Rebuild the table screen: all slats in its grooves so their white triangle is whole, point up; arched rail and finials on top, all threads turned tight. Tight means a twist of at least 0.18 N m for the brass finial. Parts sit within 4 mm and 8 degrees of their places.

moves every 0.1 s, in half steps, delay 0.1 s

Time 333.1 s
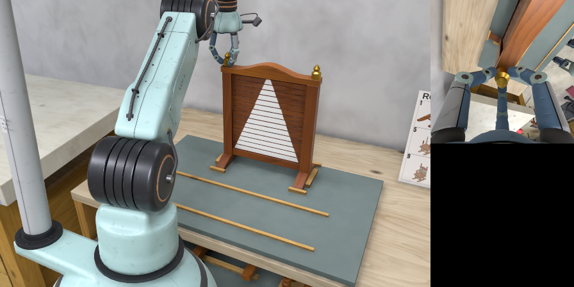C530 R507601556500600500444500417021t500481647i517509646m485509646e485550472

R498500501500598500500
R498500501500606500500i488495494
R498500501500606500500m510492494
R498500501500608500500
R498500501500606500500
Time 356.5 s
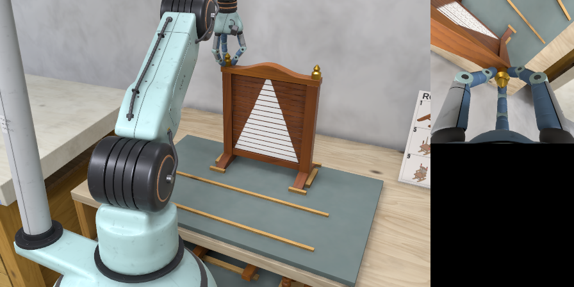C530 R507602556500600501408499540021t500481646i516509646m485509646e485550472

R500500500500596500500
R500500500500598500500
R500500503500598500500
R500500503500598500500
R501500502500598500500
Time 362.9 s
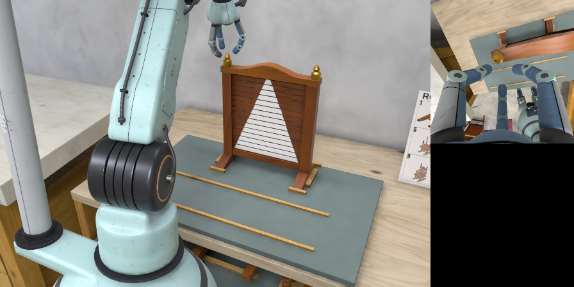C530 R505591546504599516538513409042t500471647i525514647m475515646e480528454

R492490446490410490500
R493492450488408491500
R494492452490406493500
R494492452491406494500
R493492450491406494500
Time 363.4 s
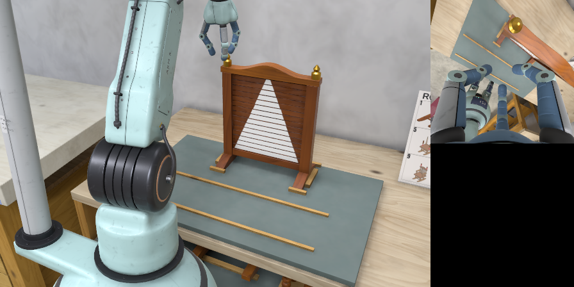C530 R502588532502600509596501471042t500471647i525514647m475515646e478519444

R493492450489406496500
R493492450490406497500
R492494449492410499500
R491496444493416500500
R492504453494438502500
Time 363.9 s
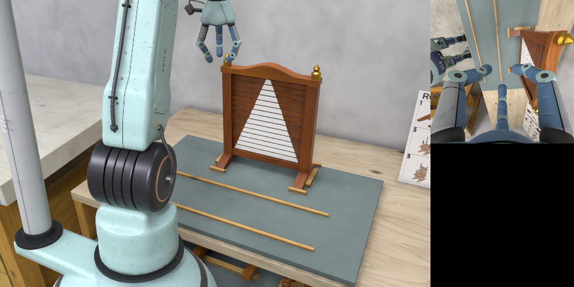C530 R500587517501600503584498554042t500471647i525514647m475515646e476514434

R496516468496468501500
R499516486497488500500
R500508497
R500502500
hold
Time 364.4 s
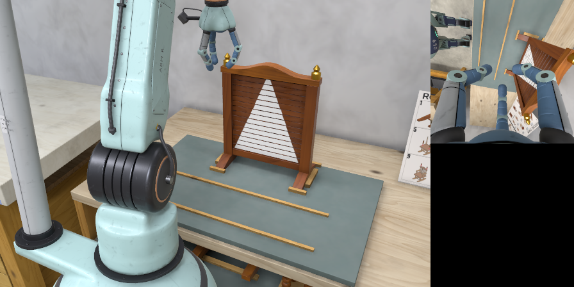C530 R499589511500600500569500572042t500471647i525514647m475515646e474512429

hold
hold
hold
hold
hold
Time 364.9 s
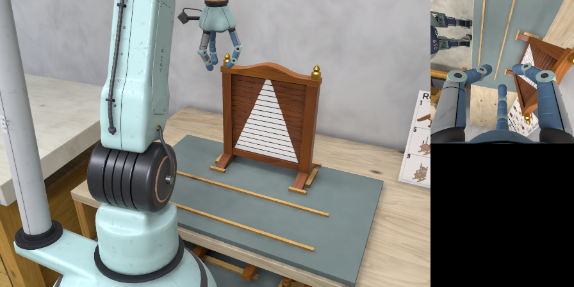C530 R499589511500600500569500572042t500471647i525514647m475515646e474512430

hold
hold
hold
hold
hold
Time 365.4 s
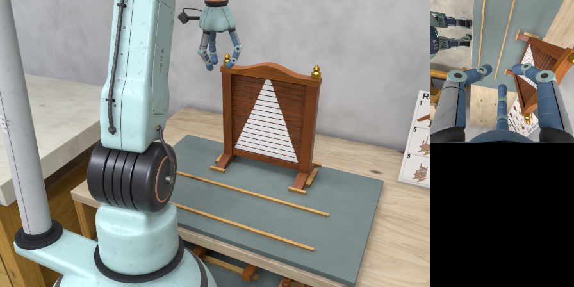C530 R499589511500600500569500572042t500471647i525514647m475515646e474512430

done
